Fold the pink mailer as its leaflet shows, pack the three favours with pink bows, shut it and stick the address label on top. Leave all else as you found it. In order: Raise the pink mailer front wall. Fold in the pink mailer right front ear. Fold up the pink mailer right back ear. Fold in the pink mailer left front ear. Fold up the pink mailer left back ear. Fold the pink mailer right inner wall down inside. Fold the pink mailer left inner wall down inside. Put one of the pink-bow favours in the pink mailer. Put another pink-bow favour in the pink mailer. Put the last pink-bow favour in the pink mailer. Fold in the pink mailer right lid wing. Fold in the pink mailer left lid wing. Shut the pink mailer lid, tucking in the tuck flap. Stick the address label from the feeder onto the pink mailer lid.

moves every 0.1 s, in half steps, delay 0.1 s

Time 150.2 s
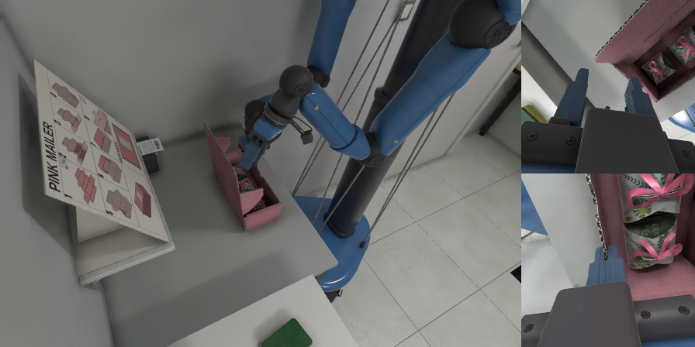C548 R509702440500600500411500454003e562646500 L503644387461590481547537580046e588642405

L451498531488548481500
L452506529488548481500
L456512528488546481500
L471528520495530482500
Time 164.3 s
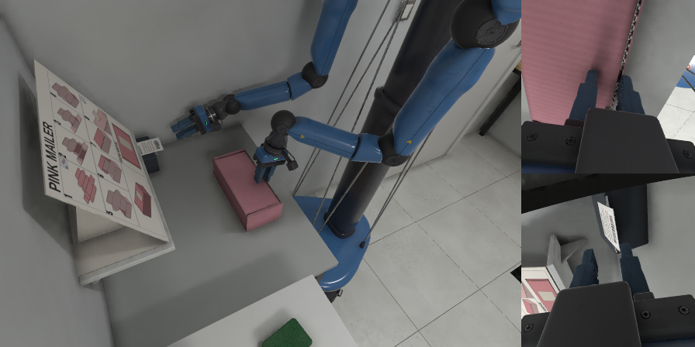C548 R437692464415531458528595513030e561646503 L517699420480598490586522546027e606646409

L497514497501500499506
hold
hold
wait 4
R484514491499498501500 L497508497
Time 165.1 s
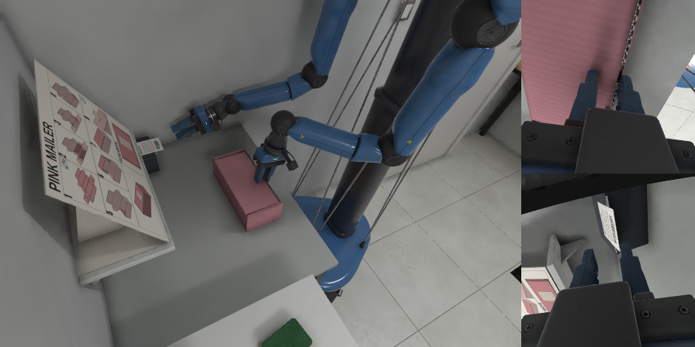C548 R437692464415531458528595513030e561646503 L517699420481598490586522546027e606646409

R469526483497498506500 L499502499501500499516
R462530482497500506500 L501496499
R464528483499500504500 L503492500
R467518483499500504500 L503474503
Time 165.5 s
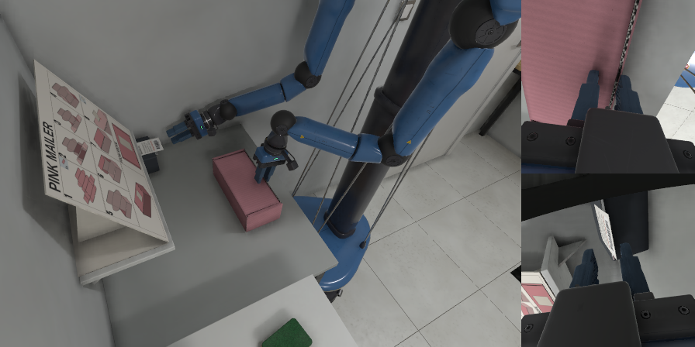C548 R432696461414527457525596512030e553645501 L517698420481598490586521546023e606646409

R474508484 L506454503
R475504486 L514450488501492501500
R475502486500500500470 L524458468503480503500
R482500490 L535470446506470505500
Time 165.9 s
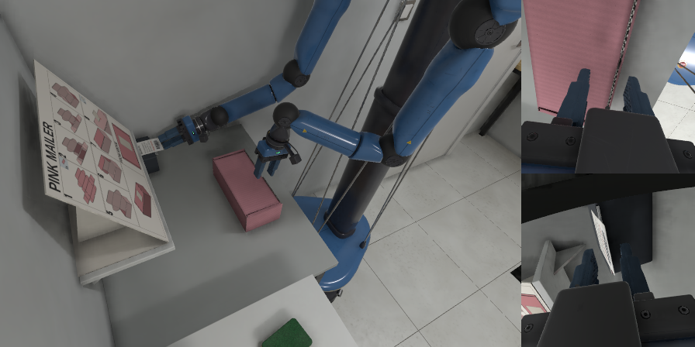C548 R425699458413525457523597511030e543643499 L518690419481598491585521548043e607646409

R493500496 L545478433507462507500
R506492503 L549480428507458507500
R516480509 L547480430507456507500
R523478510500500497500 L541482440506462505500
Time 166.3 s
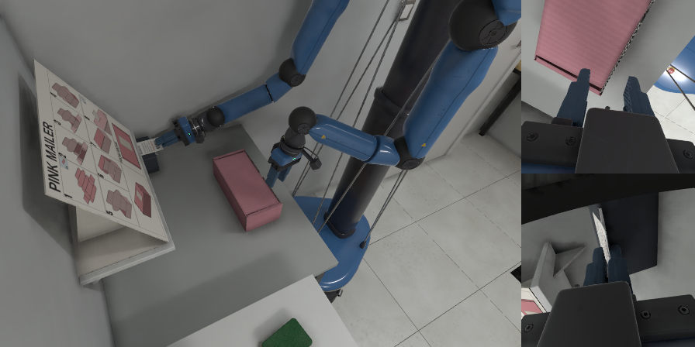C548 R423699456413525457523597511000e541643498 L527684405479597491568521570043e618646407

R529478513503500494500 L532486453503472506500
R522474512503500494500 L526490462502478504500
R519476512503500494500 L524492465503478503500
R522478509504500493500 L525492460504476504500
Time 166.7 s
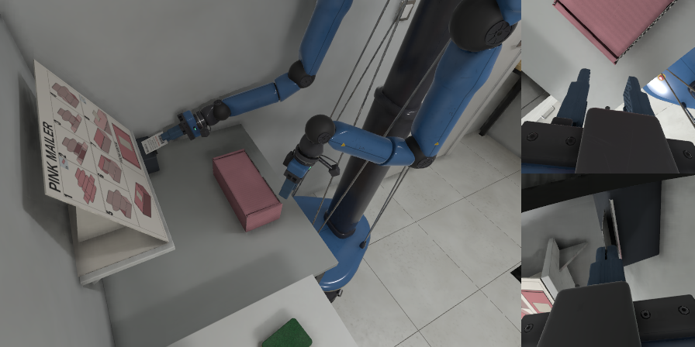C548 R428693459414529457526596513000e550645500 L535681394477597489548521585043e625646409

R527476509505500491500 L526490453504474504500
R530472508504500493500 L529488453504474504500
R541472505504500493500 L533486449504470504500
R561472498504500493500 L539482436505462507500
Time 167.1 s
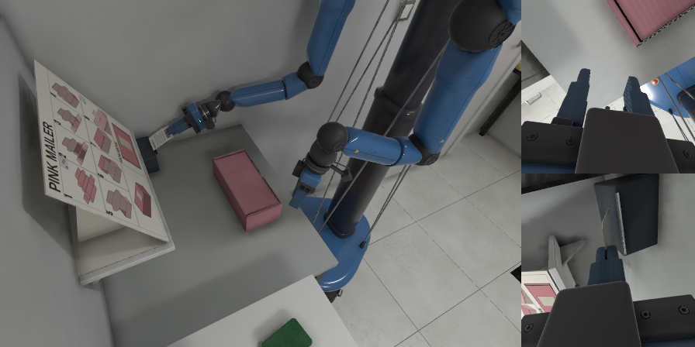C548 R434688461416535458531594516000e558646502 L541679384476597489530518594043e628645412

R575476492503500494500 L535484446506468505500
R580480486501498496500 L518492474501484501500
R581484482501498496500
R581486482501498496500
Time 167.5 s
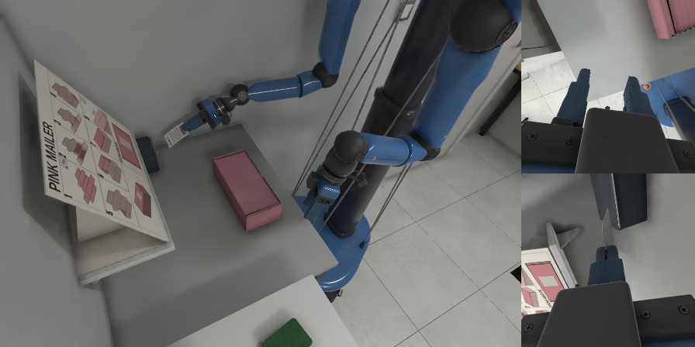C548 R449683459418540459536592518000e573646506 L548676374476596487509515598043e629645415

R581486479503496497500
R581488473503496497500
R576492466501498496500
R570498461501498496500
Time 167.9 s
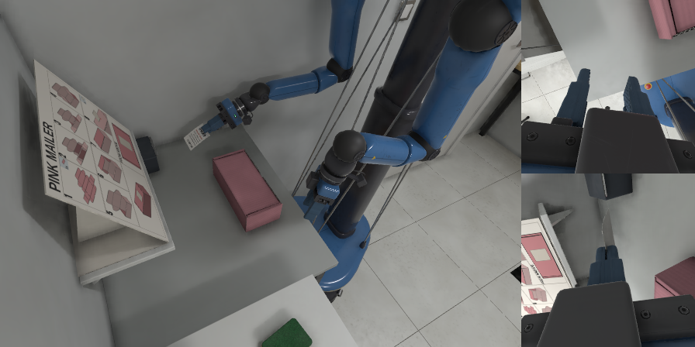C548 R468680455420543458538590521000e586643514 L547676374476596487509516598043e629645415

R563502457501500496500
R557504452501500496500
R555506448501500496500
R554506446501500496500
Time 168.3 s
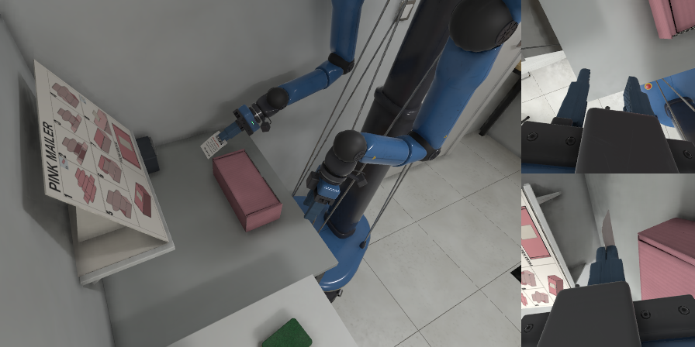C548 R482680445422547458541588522000e587642523 L547676374476596487509516598043e629645415

R554504446
R557506446501500496500
R557508446503500494500
R554506446
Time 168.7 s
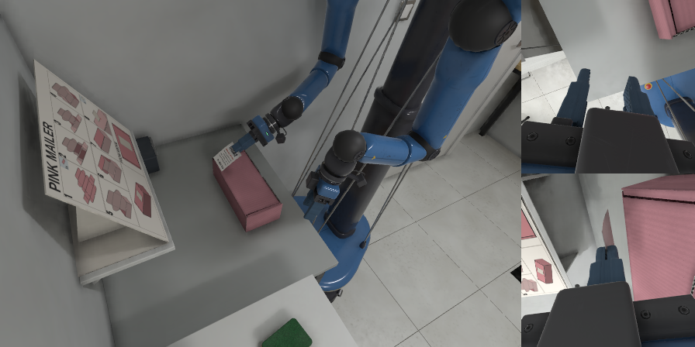C548 R495681433423549459543587523000e578642527 L547676374476596487509516598043e629645415

R540504458501498496500
R517502481
R504502498
R501500501500500500500
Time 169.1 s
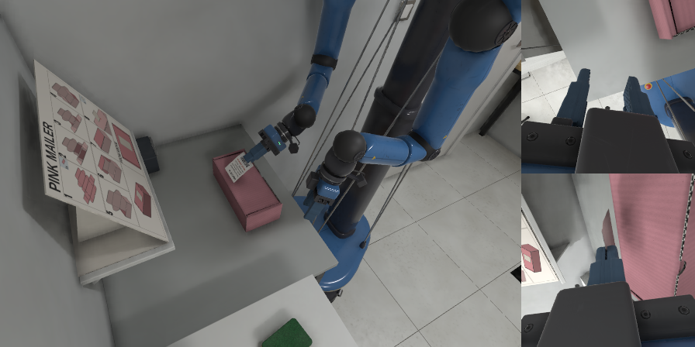C548 R503682425424551460545586524000e572644524 L547676374476596487509516598043e629645415

hold
hold
R500516494501500499500
R502530491501500496500
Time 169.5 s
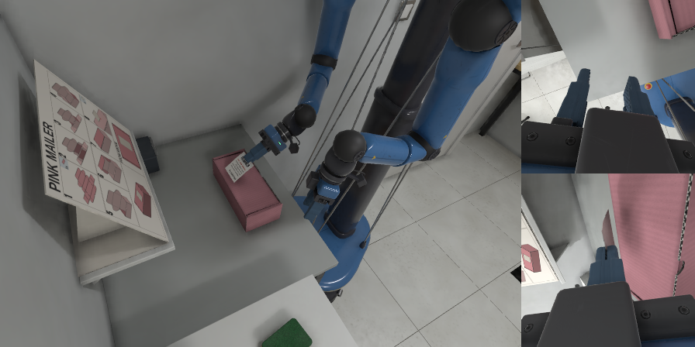C548 R503682425424551460545586524000e572644524 L547676374476596487509516598043e629645415

R505528494501500496500
R507524501501500496500
R509524505503500497500
R512524505504500496500
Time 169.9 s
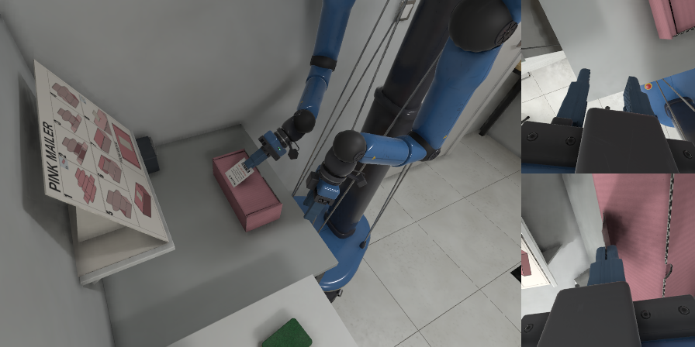C548 R504688424426554460548584525000e572644523 L547676374476596487509516598043e629645415

R512524505
R509522505501500496514
R506512503500500497509
hold
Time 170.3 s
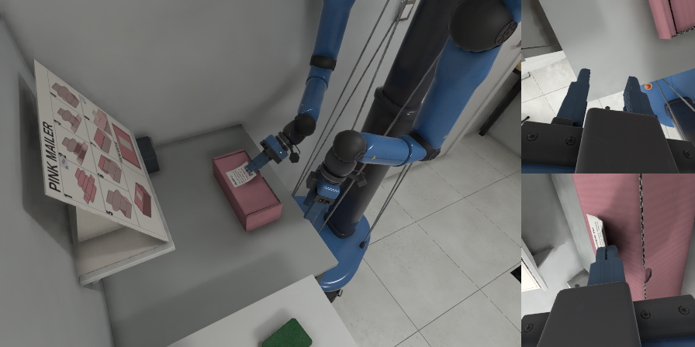C548 R506693425427557461550582527000e571644523 L547676374476596487509516598043e629645415

hold
R500500500
hold
R501498501
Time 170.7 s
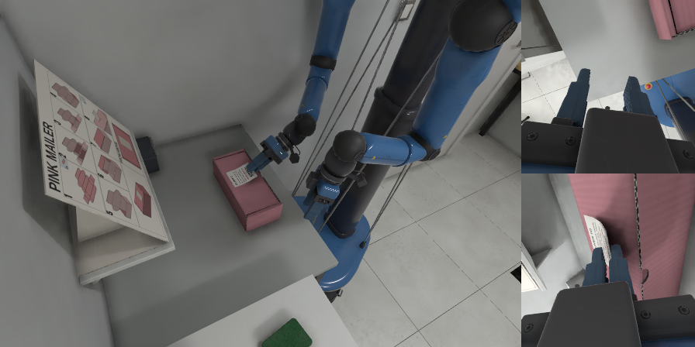C548 R506694425428557461550582527009e571644523 L547676374476596487509516598043e629645415

R513494506
R525490514
R531484517
R528482517503500497491
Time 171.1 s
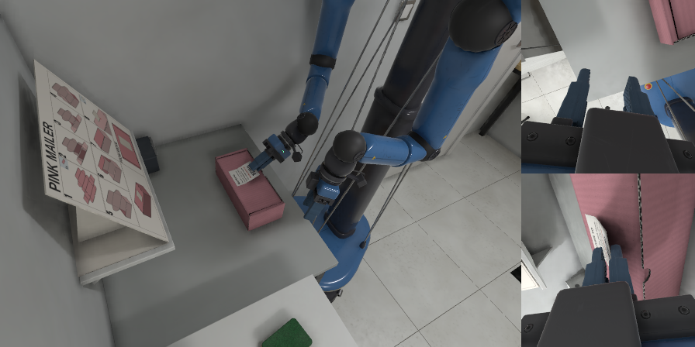C548 R509693426428557461550582527009e571643525 L547676374476596487509516598043e629645415

R518480510510502482500
R506480503518502468500
R496484496521500459500
R490490493522500458500
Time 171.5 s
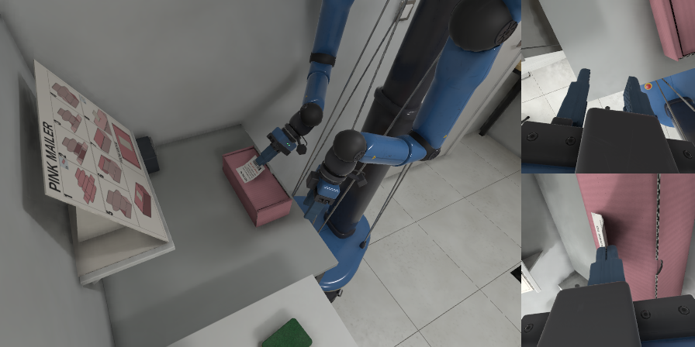C548 R513688429435568467561573532000e571643526 L547676374476596487509516598043e629645415

R487500491522500458500
R484510488523498456500
R480514490523500456500
R480516490523500459500
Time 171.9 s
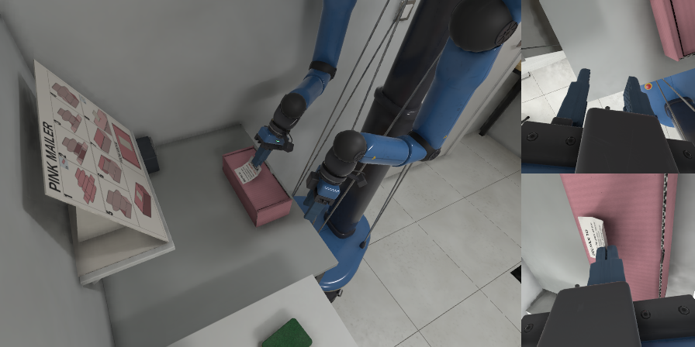C548 R511688427462590480580543542000e569646510 L547676374476596487509516598043e630645415

R478516488523500459500
R480514490522500461500
R488508495513500474500
R496502499
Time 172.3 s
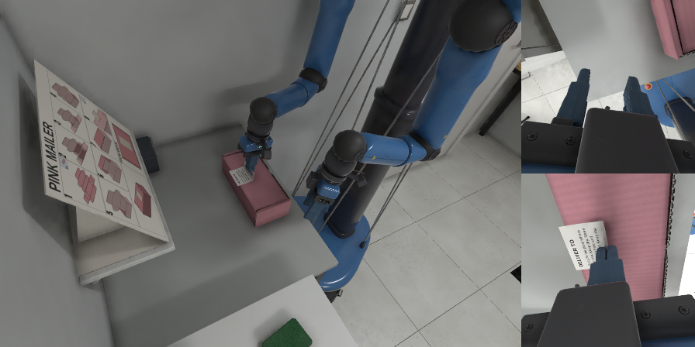C548 R506692425493600496588508547000e557645491 L547676374476596487509516598043e630645415

hold
hold
hold
hold
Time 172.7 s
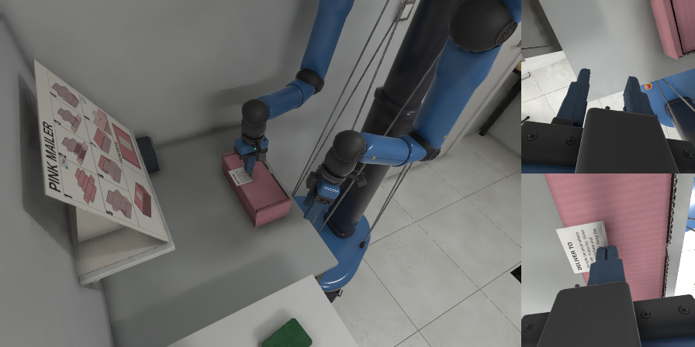C548 R505692425497600498588504547000e555644489 L547676374476596487509516598043e629645415

L485508516504520504460
L472516537509538508460
L471520544510544509460
L473518545510544509500
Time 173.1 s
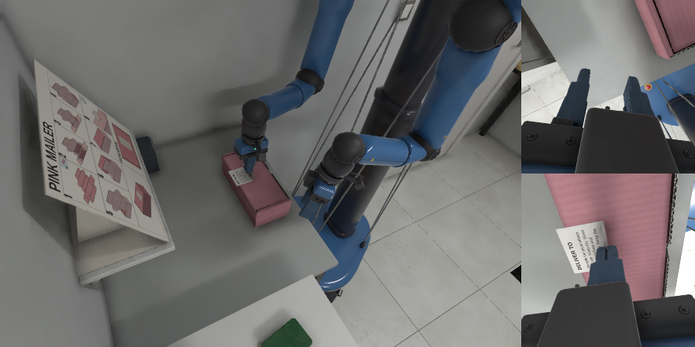C548 R505692424497600498588504547000e555644489 L544678378472596494523513596042e630645415

L471518544509544508473
L470518543509544508500
L470518543512544508500
L470518543512542508500
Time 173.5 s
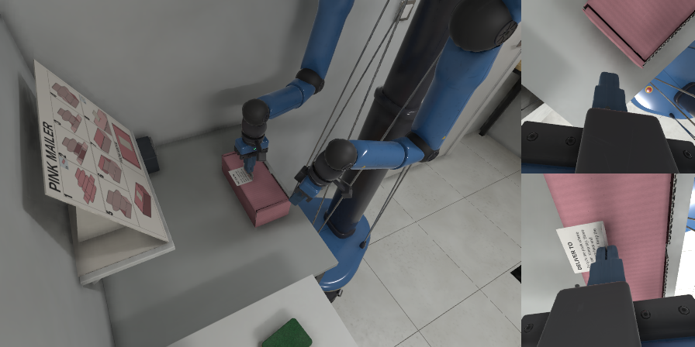C548 R506692425496600498588504547000e555644489 L538682387467594511553509584000e628645414

L471518541510542509500
L474518541510542509500
L478520537509540508500
L482522529507532507500
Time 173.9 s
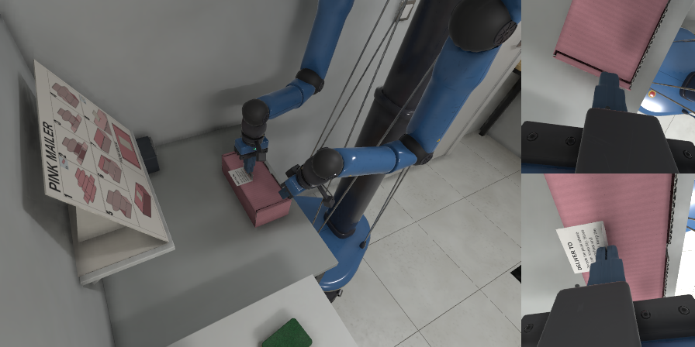C548 R505692425496600498588504547000e555644489 L531687397467590530577507563000e623646411

L487526518504518504500
L493528507
L500528503
L501528501500500500500
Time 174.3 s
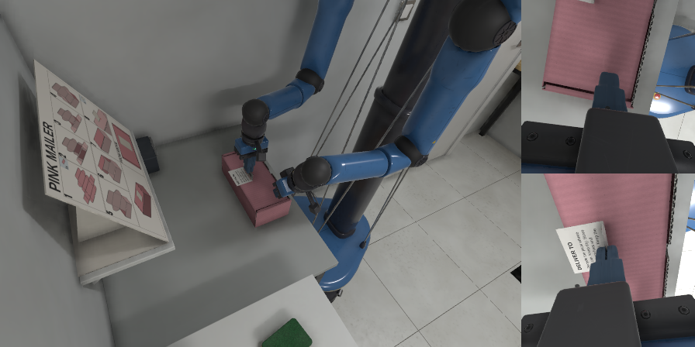C548 R505692425496600498588504547000e555644489 L528692401470588538586508550000e619646410

R499494499497500506500 L500518500
R496490499496500510500
R496488499495500512500
R494488497494500513500
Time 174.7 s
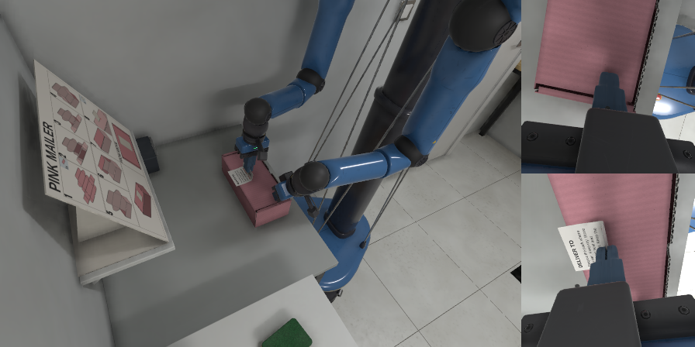C548 R505691424493600496588508547000e556645490 L528696401470588538586508550000e619646410

R493490496495500512500
R496490496493500510500
R497494497
hold
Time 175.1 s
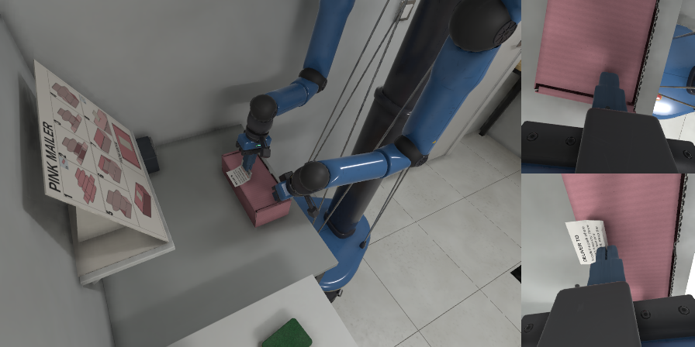C548 R504689424484598492587518546000e558645493 L528696401470588538586508550000e619646410

hold
hold
hold
R501488501495500512500
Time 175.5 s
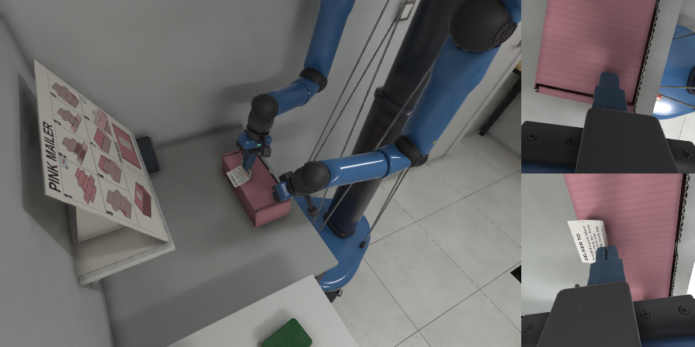C548 R504689424483598491587519546000e558645493 L528696401470588538586508550000e619646410

R504476504488500522500 L501504501
R510474507486500525500 L503504500
R513478506486500525500
R516484509488500522500
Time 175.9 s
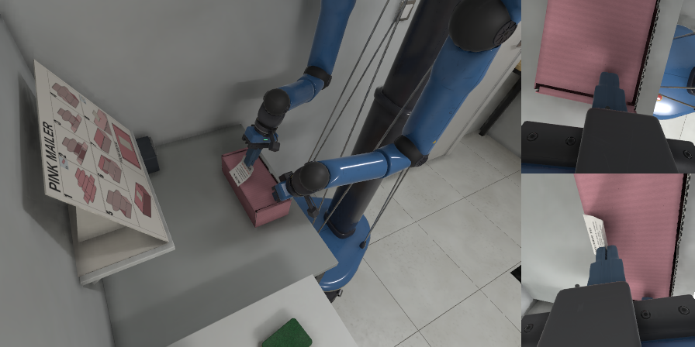C548 R505684424468593483582536544000e563646500 L528696401470587538586508550000e619646410

R520488510491500519500
R523494513492500517500
R523500513492500515500
R515500508495500509500
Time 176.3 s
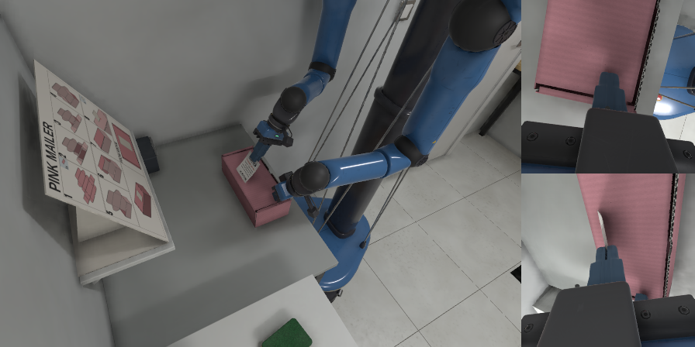C548 R510682427455586477576551541000e569646511 L528696401470587538586508550000e620646410

hold
R500500500
hold
hold
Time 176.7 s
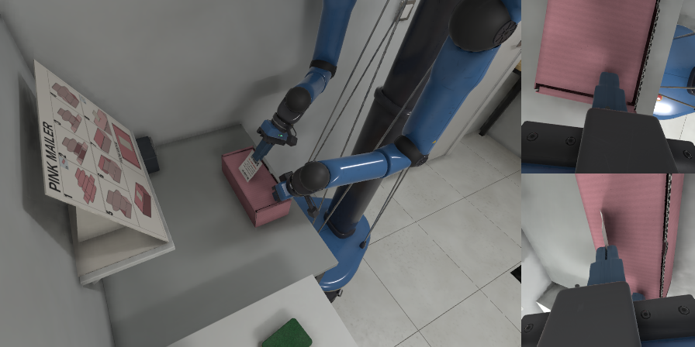C548 R511682428453585475575553540000e570646515 L528696401470587538586508550000e620646410

hold
R501500499
R501502499
hold
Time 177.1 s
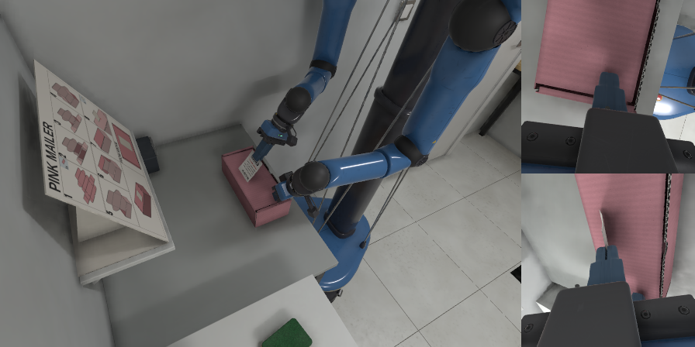C548 R511682428453585475575553540000e570646515 L528696401470587538586508550000e620646410

hold
hold
R501502501492500515500
R501504501486500528500
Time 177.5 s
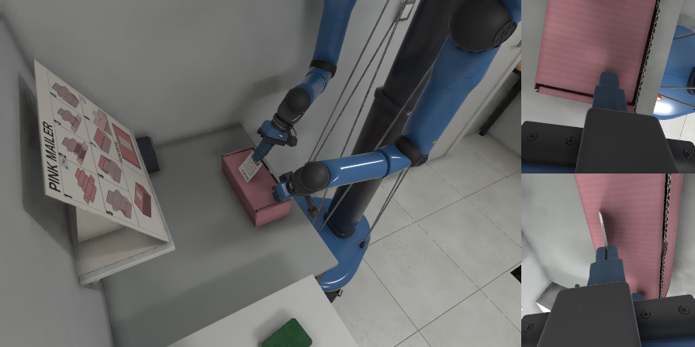C548 R511682428452584475574555539000e570646515 L528696401470587538586508550000e620646410

R503504503483500531500
R503502503483500531500
R503508503485500529500
R504512501486500525500
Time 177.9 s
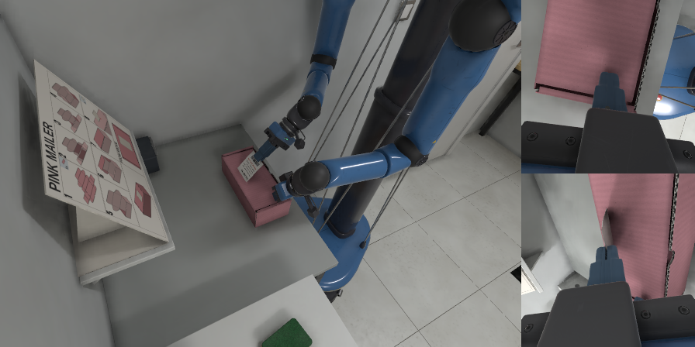C548 R512683428434567466559575531000e572644525 L528696401470587538586508550000e620646410

R506518503491500516500
R507524504495498509500
R509528505
R510526504497500503500
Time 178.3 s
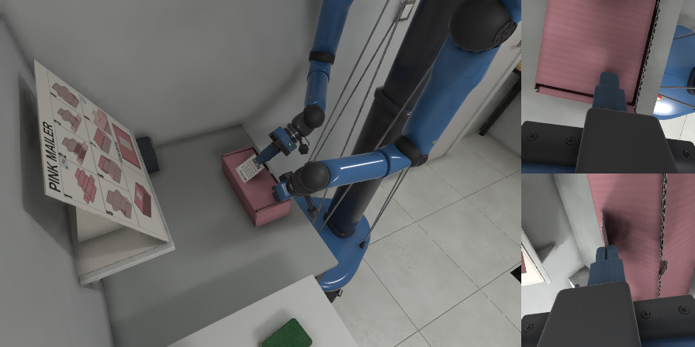C548 R513688429427557461550582527000e570642529 L528696401470587538586508550000e620646410

R509524505
R507524504500500500514
R504514501501500499510
hold
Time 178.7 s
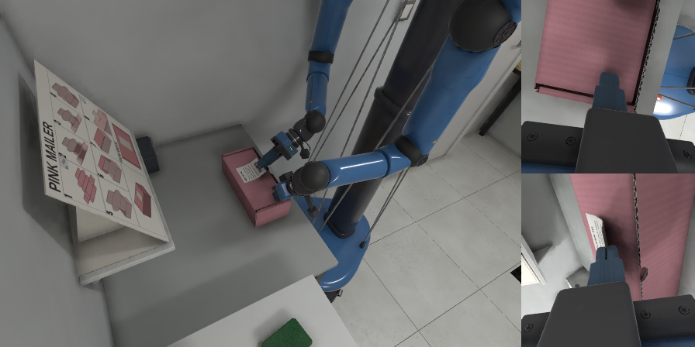C548 R515693430427556461549583526000e570642530 L528696401470587538586508550000e620646410

R500500500500500500500
hold
hold
hold
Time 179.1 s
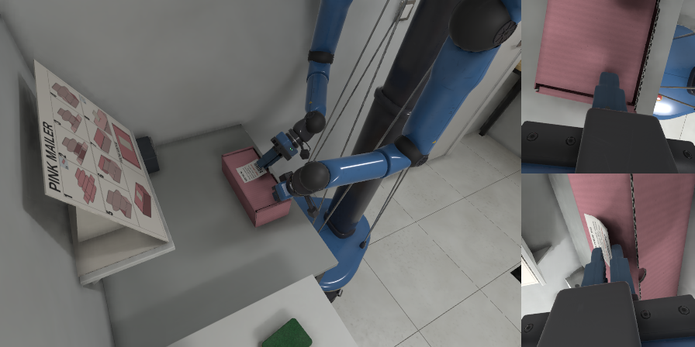C548 R515693430427556461549583526011e570642530 L528696401470587538586508550000e620646410

hold
hold
hold
R513496506
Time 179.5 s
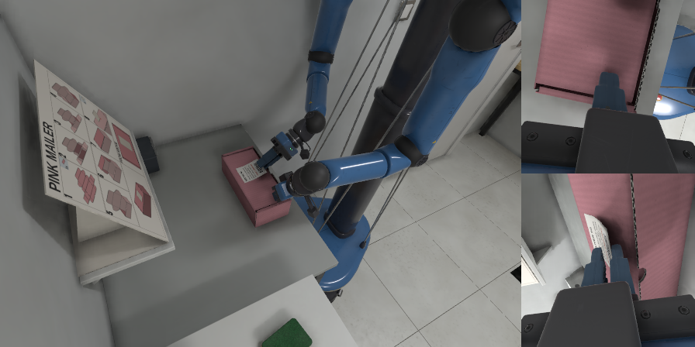C548 R515693430427556461549583526011e570642530 L528696401470587538586508550000e620646410

R523494513
R526490513504500493500
R520486510509500484500
R513478506513500477500
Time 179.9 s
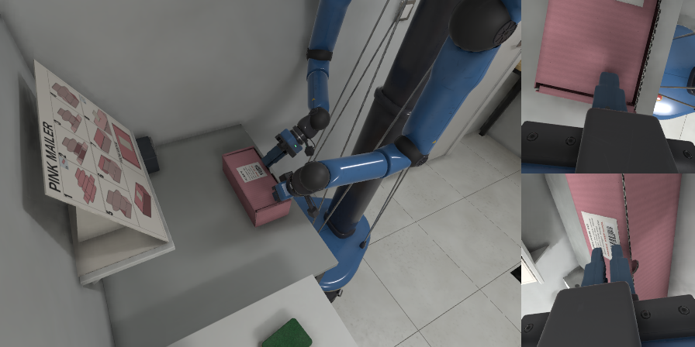C548 R520692433429559462553580528011e568642533 L528696401470587538586508550000e620646410

R507476504514500475500
R504484501509500484500
hold
R500500500501500499500
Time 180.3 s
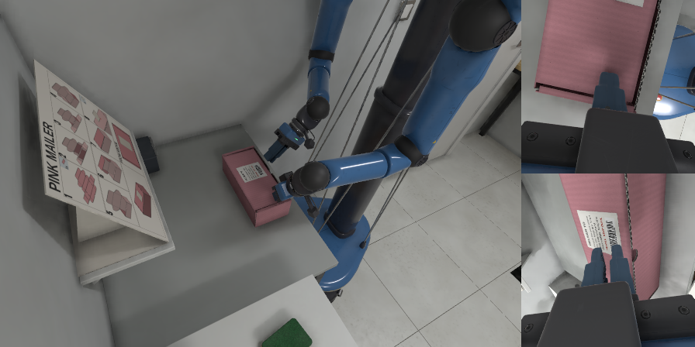C548 R521688433438572467563570534011e570642532 L528696401470587538586508550000e620646410

hold
hold
R494504497510500482490
R488506495518500465500
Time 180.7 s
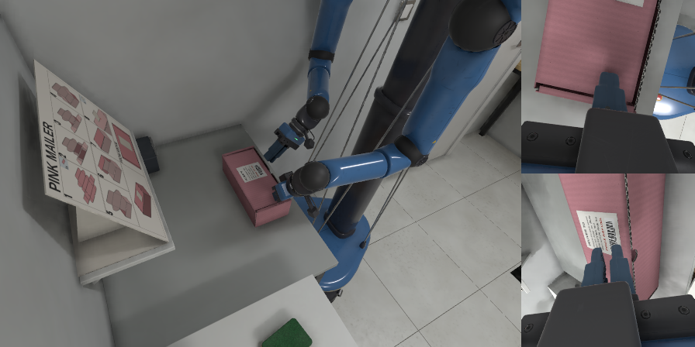C548 R521688434440574469565568535011e570642531 L528696401470587538586508550000e620646410

R487506494521500459500
R487506494522500458500
R487508494523500459500
R487512494523500459500
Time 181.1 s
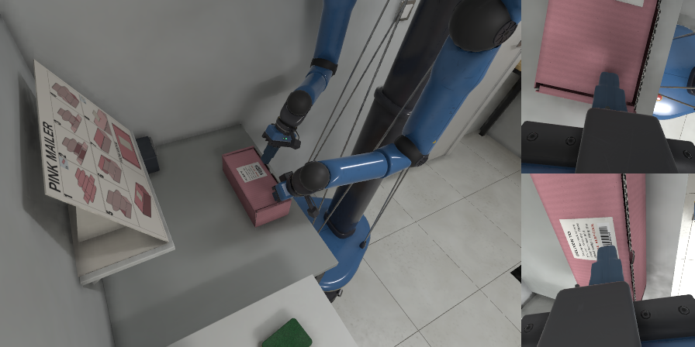C548 R518690432466592482582539543000e571645518 L528696401470587538586508550000e620646410

R483520492522502458500
R481526491522500461500
R490524496513500477500
R500520500504500493500
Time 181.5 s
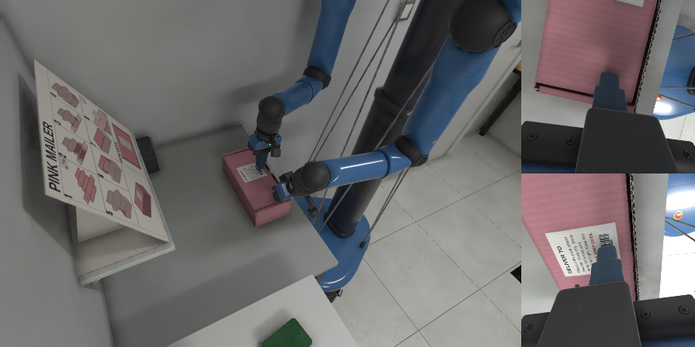C548 R514694431495600497588506547000e563646499 L528696401470587538586508550000e620646410

R506520503
R506518503
hold
hold
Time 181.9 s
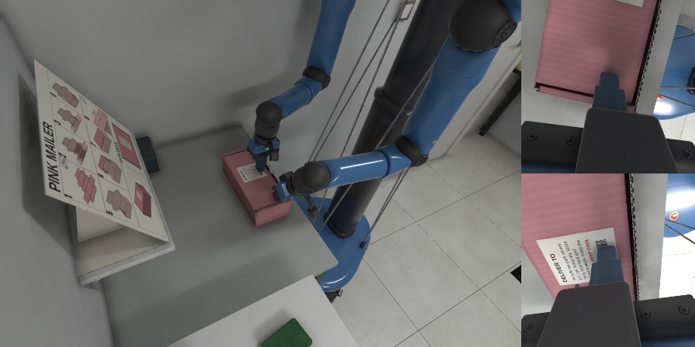C548 R515698431496600497588505547000e562646498 L528696401470587538586508550000e619646410

R500496500
R496488499
R478488488
R465496479
